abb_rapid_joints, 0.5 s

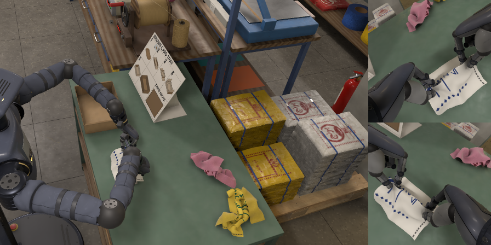R joints 93 37 -105 102 81 -54 64, 520 -68 901, -35 22 -91, 93 20 -31, 0, tips 17 35 125, 21 51 126, 8 50 125, -10 42 56, -22 41 51. L joints 84 36 -93 101 76 -62 63, 522 55 902, -35 -22 -91, -93 21 30, 1, tips 15 -36 124, 26 -50 126, 6 -54 126, -10 -43 56, -22 -42 51. Torso joints 669. Base. Camera 226 -1037 2270, 33 62 -72, 93 -36 11
T_ROB_R: MoveAbsJ [93.0,37.2,-104.8,102.0,80.7,-54.2,64.0], vmax, fine, tool0;
T_ROB_R: g_MoveTo 0.0;
T_ROB_R: Set_thumb [17.3,35.4,124.9];
T_ROB_R: Set_index [21.2,51.2,125.9];
T_ROB_R: Set_middle [8.2,49.6,125.2];
T_ROB_R: Set_ring [-9.8,42.4,55.9];
T_ROB_R: Set_little [-21.8,41.4,51.2];
T_ROB_L: MoveAbsJ [83.8,36.5,-92.7,101.1,75.5,-61.7,62.7], vmax, fine, tool0;
T_ROB_L: g_MoveTo 0.7;
T_ROB_L: Set_thumb [14.5,-36.2,124.4];
T_ROB_L: Set_index [26.2,-50.2,125.7];
T_ROB_L: Set_middle [5.5,-53.6,125.7];
T_ROB_L: Set_ring [-9.9,-42.5,56.2];
T_ROB_L: Set_little [-21.7,-41.9,51.2];
Set_torso [668.7];
Set_base [0.0,0.0,0.0];

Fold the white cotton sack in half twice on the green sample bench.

T_ROB_R: MoveAbsJ [91.6,38.6,-106.3,106.2,69.3,-50.9,70.7], vmax, fine, tool0;
T_ROB_R: Set_thumb [17.9,60.9,114.7];
T_ROB_R: Set_index [19.5,36.5,120.2];
T_ROB_R: Set_middle [5.5,39.5,119.3];
T_ROB_R: Set_ring [-9.9,42.1,55.7];
T_ROB_R: Set_little [-21.4,41.5,51.2];
T_ROB_L: MoveAbsJ [82.2,37.9,-94.1,105.2,65.6,-58.7,67.7], vmax, fine, tool0;
T_ROB_L: g_MoveTo 0.0;
T_ROB_L: Set_thumb [17.8,-59.7,115.1];
T_ROB_L: Set_index [20.5,-37.2,120.0];
T_ROB_L: Set_middle [5.1,-41.5,119.1];
T_ROB_L: Set_ring [-10.0,-42.8,56.0];
T_ROB_L: Set_little [-21.4,-41.9,51.1];
